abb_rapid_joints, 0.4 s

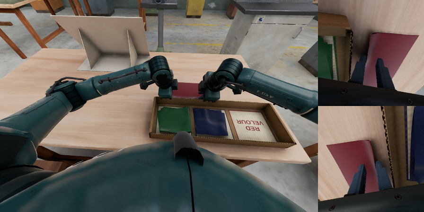R joints 70 37 -79 103 -122 76 150, 520 -116 25, 37 12 -92, -92 -7 -38, 21. L joints 61 24 -69 102 48 -83 -19, 505 29 26, 38 -19 -90, 92 7 38, 21. Torso joints 360. Base. Head 10 52. Camera 103 13 441, 61 11 -79, 17 -98 0
T_ROB_R: MoveAbsJ [69.6,37.4,-78.5,103.1,-122.5,76.3,149.8], vmax, fine, tool0;
T_ROB_R: g_MoveTo 21.3;
T_ROB_L: MoveAbsJ [60.9,24.5,-69.5,101.7,48.2,-83.2,-19.3], vmax, fine, tool0;
T_ROB_L: g_MoveTo 21.2;
Set_torso [360.3];
Set_base [0.0,0.0,0.0];
Set_head [10.0,52.0];

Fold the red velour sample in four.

T_ROB_R: MoveAbsJ [71.4,36.2,-77.3,100.7,-116.4,80.0,147.6], vmax, fine, tool0;
T_ROB_L: MoveAbsJ [62.3,23.5,-67.8,99.8,53.5,-85.6,-21.1], vmax, fine, tool0;
Set_base [0.0,0.1,0.0];
Set_head [9.9,51.9];
